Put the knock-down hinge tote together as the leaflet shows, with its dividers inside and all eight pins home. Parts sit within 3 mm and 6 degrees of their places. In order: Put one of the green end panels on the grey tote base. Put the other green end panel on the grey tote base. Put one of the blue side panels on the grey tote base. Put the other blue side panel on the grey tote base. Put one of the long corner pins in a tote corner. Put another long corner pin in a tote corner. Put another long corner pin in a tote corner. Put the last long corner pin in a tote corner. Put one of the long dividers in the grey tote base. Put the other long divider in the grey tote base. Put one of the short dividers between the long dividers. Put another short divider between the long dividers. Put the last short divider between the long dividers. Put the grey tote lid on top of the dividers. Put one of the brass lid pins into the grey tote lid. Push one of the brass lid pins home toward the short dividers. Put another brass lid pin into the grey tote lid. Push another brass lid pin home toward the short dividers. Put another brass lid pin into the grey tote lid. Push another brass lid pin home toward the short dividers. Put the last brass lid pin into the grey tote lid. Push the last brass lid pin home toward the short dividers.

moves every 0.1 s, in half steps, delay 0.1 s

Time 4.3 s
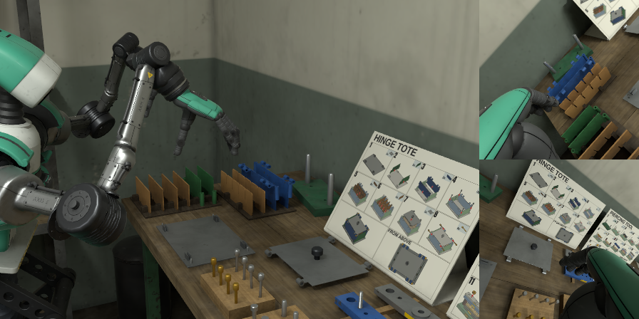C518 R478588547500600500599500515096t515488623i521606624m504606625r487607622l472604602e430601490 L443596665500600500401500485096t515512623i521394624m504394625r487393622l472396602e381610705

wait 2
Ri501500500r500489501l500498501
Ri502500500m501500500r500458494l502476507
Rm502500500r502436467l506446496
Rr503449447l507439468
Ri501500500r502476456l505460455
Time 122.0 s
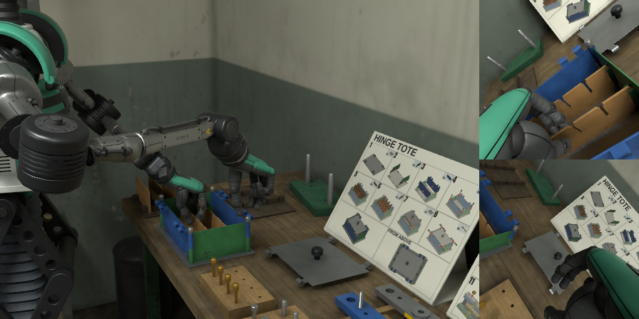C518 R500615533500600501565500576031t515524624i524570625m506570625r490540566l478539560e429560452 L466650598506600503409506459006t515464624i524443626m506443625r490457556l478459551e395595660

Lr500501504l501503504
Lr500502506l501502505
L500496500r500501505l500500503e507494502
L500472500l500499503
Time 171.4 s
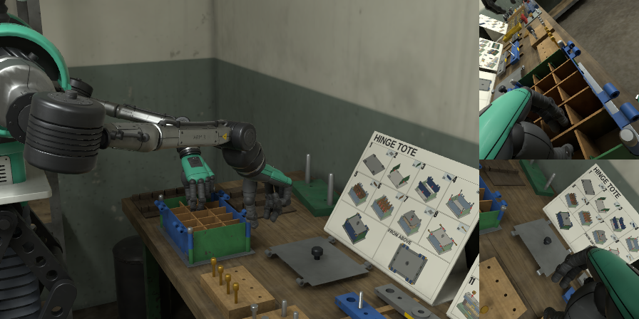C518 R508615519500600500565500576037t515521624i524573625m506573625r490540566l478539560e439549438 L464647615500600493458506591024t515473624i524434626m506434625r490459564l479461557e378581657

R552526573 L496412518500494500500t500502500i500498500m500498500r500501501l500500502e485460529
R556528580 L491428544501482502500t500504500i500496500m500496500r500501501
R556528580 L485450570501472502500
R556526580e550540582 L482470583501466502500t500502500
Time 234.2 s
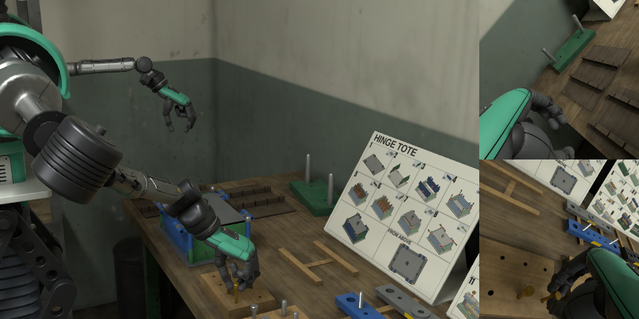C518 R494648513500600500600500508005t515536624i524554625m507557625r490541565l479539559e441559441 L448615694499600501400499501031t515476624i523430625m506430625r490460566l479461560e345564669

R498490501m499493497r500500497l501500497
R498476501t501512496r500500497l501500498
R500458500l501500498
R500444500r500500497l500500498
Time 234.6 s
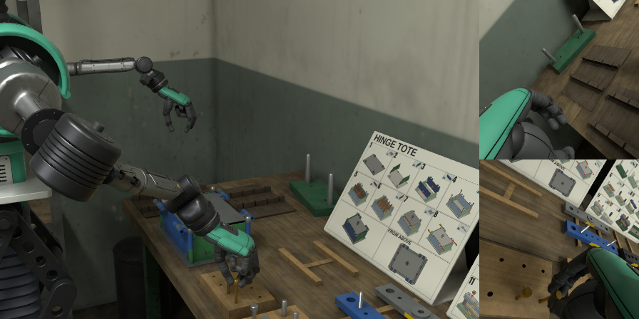C518 R494645513500600500600500508004t515537624i523554625m505557625r491540562l479539556e441558440 L448615694499600501400499501031t515476624i523430625m506430625r490460566l479461560e345564669

R498444501
R498456501r499500497l500500498
R499476498
hold
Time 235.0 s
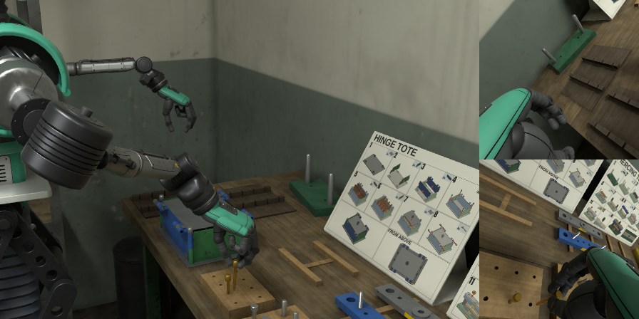C518 R494635513500600500600500508004t515537624i523554625m505557625r490540559l479539553e439553438 L448615694499600501400499501031t515476624i523430625m506430625r490460566l479461560e345564669

Rr500501498l500501499
hold
R501500502502502501500
R505498511508504506500r500502499l500501499
R509496518512508513500
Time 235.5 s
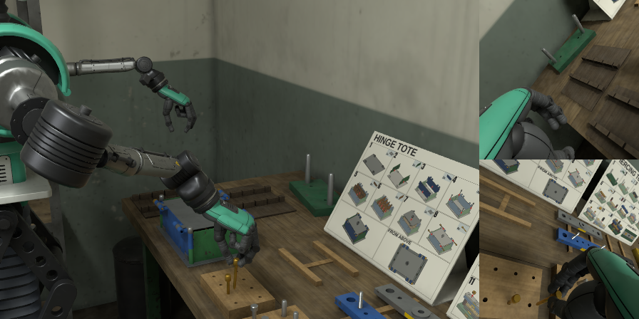C518 R494635513499600502600501507004t515537624i523554625m505557625r490541557l479540552e439553438 L448615694499600501400499501031t515476624i523430625m506430625r490460566l479461560e345564669

R515494525518512520500
R518494530521516525500
R521492532524516527500
R519494532524516527500
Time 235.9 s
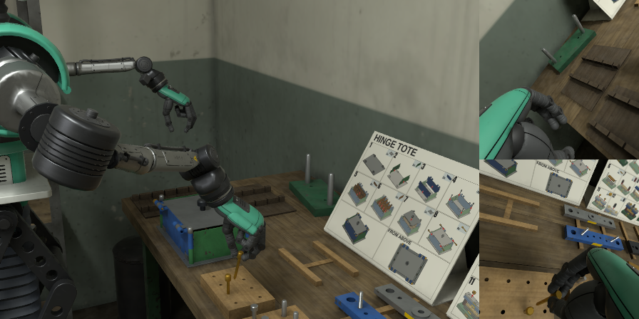C518 R496634519484597516599516498003t515537624i523554625m505557625r490542556l478541551e441555440 L448615694499600501400499501031t515476624i523430625m506430625r490460566l479461560e345564669

R519494532523516525500
R517496533523516525500
R517498533524516527500
R517500535524516527500t500511496i499494497r499501500
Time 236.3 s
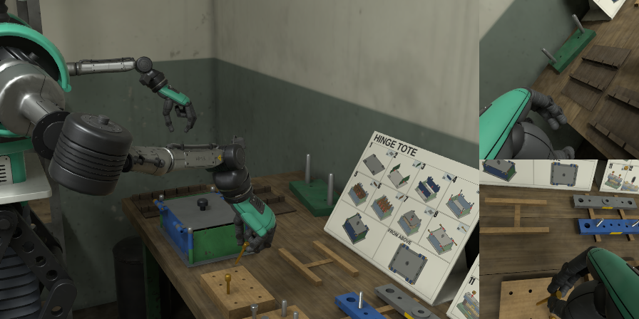C518 R499632527469588535593536491003t515537624i523554625m505557625r490542556l478541551e445558443 L448615694499600501400499501031t515476624i523430625m506430625r490460566l479461560e345564669

R518500537523516525500
R518502537523516525500
R518506537523516525500
R518508537524516527500
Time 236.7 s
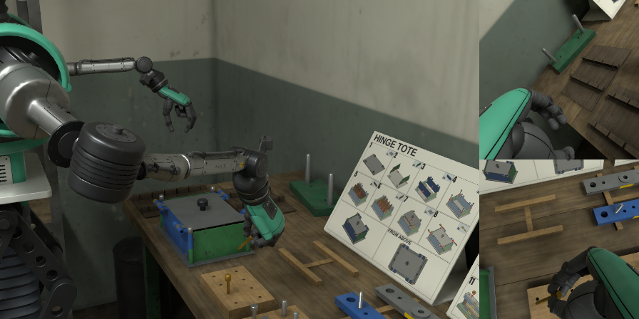C518 R503632536458573553583555489003t515537623i523553624m505557625r490543556l478541551e449562448 L448615694499600501400499501031t515476624i523430625m506430625r490460566l479461560e345564669

R518510539524516527500e518522530
R519514541523518525500i499496499m500492496
R520516544523518525500
R520520544523516525500
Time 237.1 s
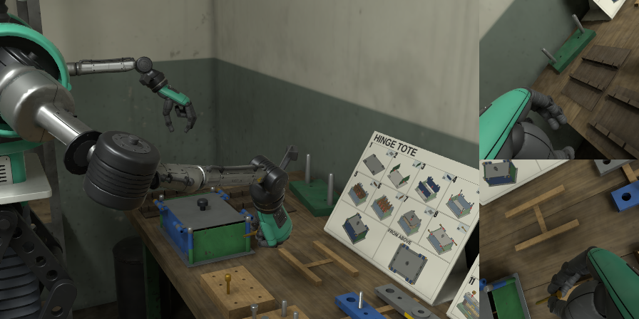C518 R506634545453554570569572491003t515537623i523553625m505557625r489543556l478541551e452568455 L448615694499600501400499501031t515476624i523430625m506430625r490460566l479461560e345564669

R518520547523516525500
R518522547524516527500
R518524547524516527500
R516524547523518525500
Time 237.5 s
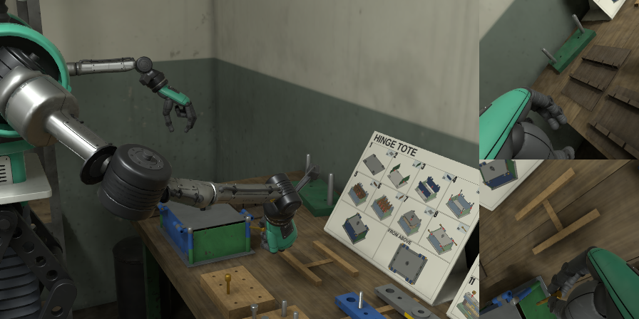C518 R510638556453531583552586498003t515537623i523553625m505557625r489543556l478541551e455576465 L448615694499600501400499501031t515476624i523430625m506430625r490460566l479461560e345564669

R509526549523516523500
R502528547520514522500
R494526541515512517500
R492518531509510512500
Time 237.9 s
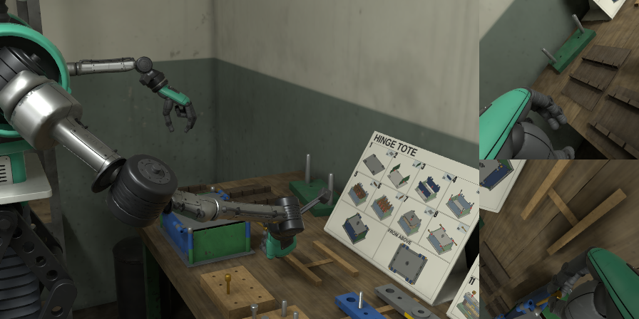C518 R512643567459509591536593507003t515537623i523553625m505557625r489543556l478541551e455584477 L448615694499600501400499501031t515476624i523430625m506430625r490460566l479461560e345564669

R494512516
hold
hold
hold
R498498501
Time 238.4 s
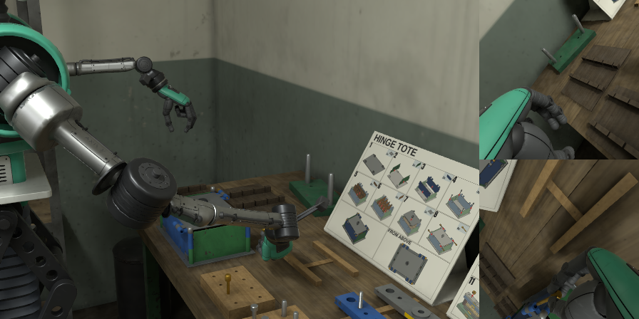C518 R511645570461505592533594508003t515537623i523553625m505557625r489543556l478541551e455587481 L448615694499600501400499501031t515476624i523430625m506430625r490460566l479461560e345564669

R497498505500498500500
R496500507
R496498507500498500500
R495498505
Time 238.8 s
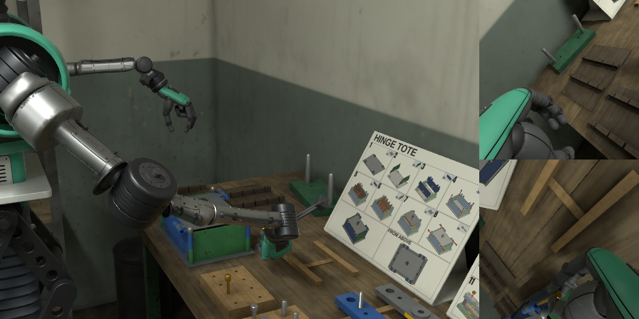C518 R511645571461505592533594509003t515537623i523553625m505557625r489543556l478541551e455587481 L448615694499600501400499501031t515476624i523430625m506430625r490460566l479461560e345564669

R497498505
R497500505
R497500505
R498500507
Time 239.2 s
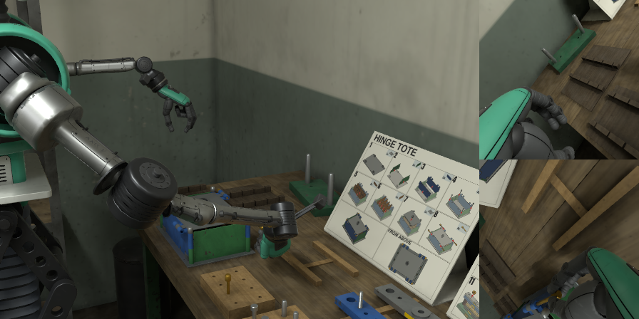C518 R510645572460505592533594509003t515537623i523553625m505557625r489543556l478541551e455587481 L448615694499600501400499501031t515476624i523430625m506430625r490460566l479461560e345564669

R498500507
R497498505
hold
hold
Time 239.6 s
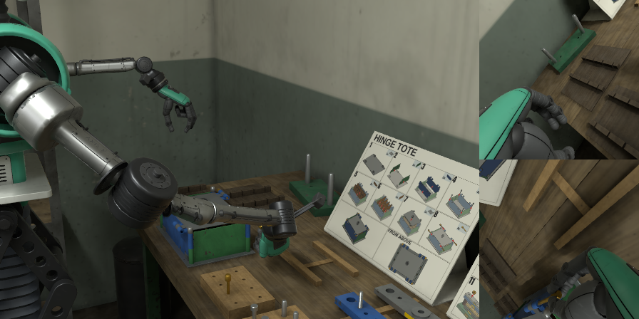C518 R509645573460505592533594509003t515537623i523553625m505557625r489543556l478541551e455587482 L448615694499600501400499501031t515476624i523430625m506430625r490460566l479461560e345564669

Rt499511497
hold
R499500502
R495500512
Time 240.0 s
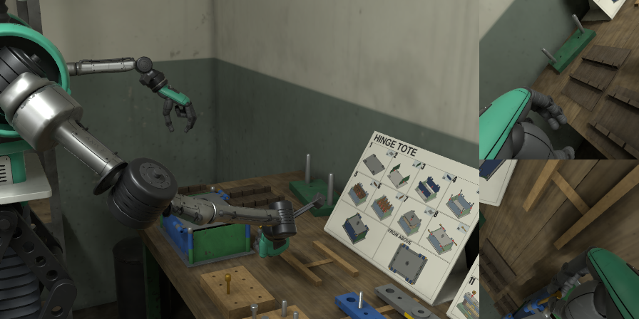C518 R509645573460505592533594509003t515537624i523553625m505557625r489543556l478541551e455587482 L448615694499600501400499501031t515476624i523430625m506430625r490460566l479461560e345564669

R492500517
R492498519
R492498519
R491500521
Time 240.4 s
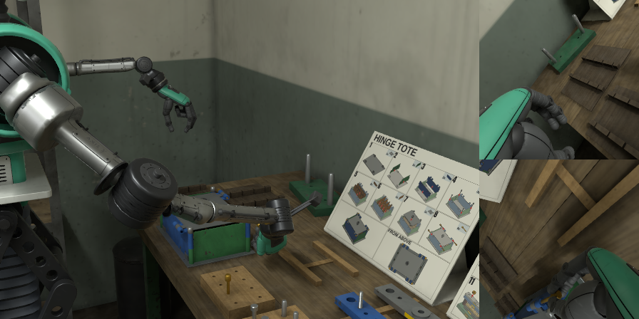C518 R508645576460505592533594509003t515537624i523553625m505557625r489543556l478541551e455588483 L448615694499600501400499501031t515476624i523430625m506430625r490460566l479461560e345564669

R492500517t500506498i500498499m500495498
R496500509t500501500i500500501m500499500
R499500502t500499500i500501500m500501500
Rt500498500i500502500m500502500
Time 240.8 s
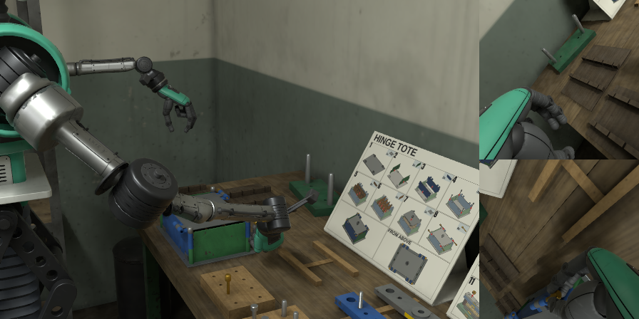C518 R507645579460505592533594509005t515536624i524553626m505558626r489543556l478541551e455588484 L448615694499600501400499501031t515476624i523430625m506430625r490460566l479461560e345564669

R501500496t500498499i500503499m500502499
R505502488t500497500i500503500m500502500
R508502481t500494500i500510500m500506500r500498503l500499501
R508502481r500498504l501498505e504494493
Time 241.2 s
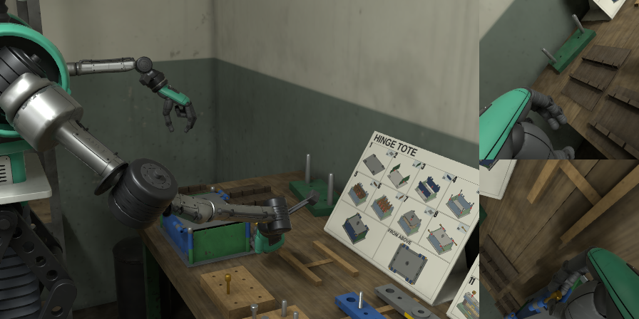C518 R507645578460505592533594509010t515533624i524556625m505561625r489543556l478541551e455588484 L448615694499600501400499501031t515476624i523430625m506430625r490460566l479461560e345564669

R507502486t501502500i500499500m501499500r501498509l501498508
R504500493t501509499i499493500m501494499r500499506l501499506
R501498498t500505500i500497500m501495500r500499505l500500504
Rt500502500i500500499m500499500r500500502 L500500500
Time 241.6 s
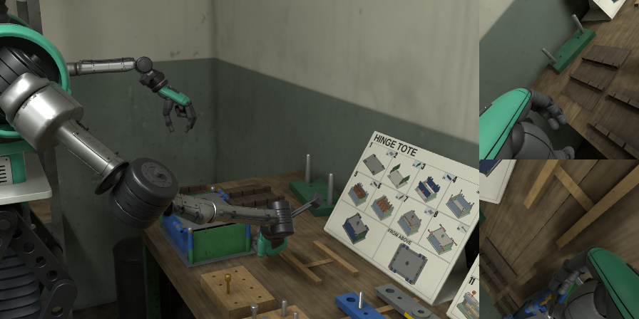C518 R509645575460505592533594509008t515535624i523557625m506560625r490540564l479539559e455588483 L448615694499600501400499501031t515476624i523430625m506430625r490460566l479461560e345565669

Rt500505499i500498499m500497499r500500499l500500499
Rt500502501i500497501m500495500r500500501l501500500
Rt500502501i500498501
Rt500502501i500497501m500496501r500500501l500500501
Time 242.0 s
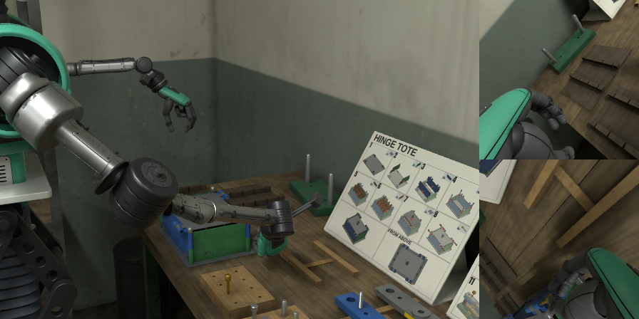C518 R509645575460505592533594509003t515538624i523556625m507556625r490540565l479539559e455587483 L448615694499600501400499501031t515476624i523430625m506430625r490460566l479461560e345565669

Rt500505500i500494500m500495500
Rt500503499i500498499m500499499
Rt500508497i499495498m499495498r500500499l500500499
Rt501513495i499494497m499493497r500500497l501500497
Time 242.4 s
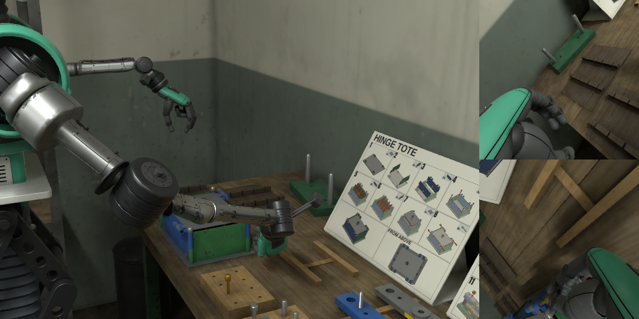C518 R509645575460505592533594509000t515541624i524552625m507553625r490540566l478539560e455587483 L448615694499600501400499501031t515476624i523430625m506430625r490460566l479461560e345565669

R498500501t501515495i498493498m499492497
R496500507r500500497l501501497
R493500514r500500497l501501497
R492500519t501508497i499495498m500496498r500500497
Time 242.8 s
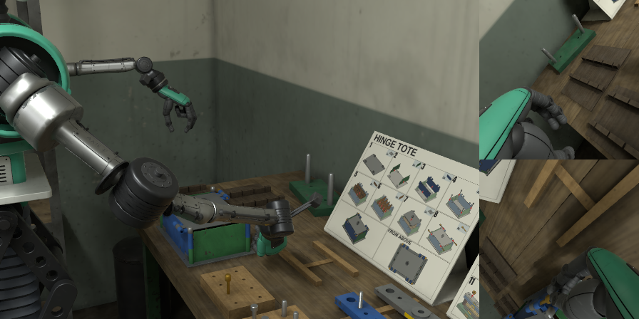C518 R508645576460505592533594509000t515544624i523552625m506550625r490540563l479540556e455588483 L448615694499600501400499501031t515476624i523430625m506430625r490460566l479461560e345565669

R492500519t501505498i500497499m500498499r500500497l500500498
R492500517r500501498l500501499
R491500515
R494500510r500501500l500500501
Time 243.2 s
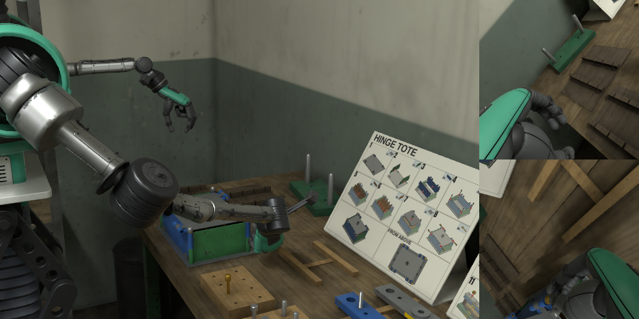C518 R506645580460505592533594509000t515543624i524552625m506551625r490540559l479540554e455588484 L448615694499600501400499501031t515476624i523430625m506430625r490460566l479461560e345565669

R500500500
R505500488r500501501
R512500476
R513498472t501508497i499496498m500497498
